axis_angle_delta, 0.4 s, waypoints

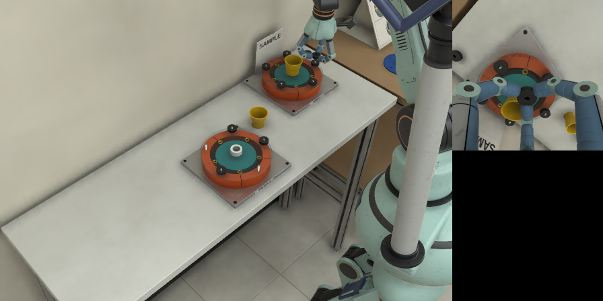R 412 -273 958, 1 0 -100, -24 97 0, 21, tips 0 -19 131, 16 8 131, -16 8 132. Base. Camera -186 945 1932, 42 -55 -72, -79 -61 1

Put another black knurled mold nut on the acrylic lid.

position: 0.8 15.5 -0.2; rotation: 0.01 0.02 1.00 23.0; gripper: 0.6; thumb: 0.0 0.3 -0.2; index: -0.4 -0.2 -0.2; middle: 0.4 -0.3 -0.2
base: 0.0 0.0 0.0
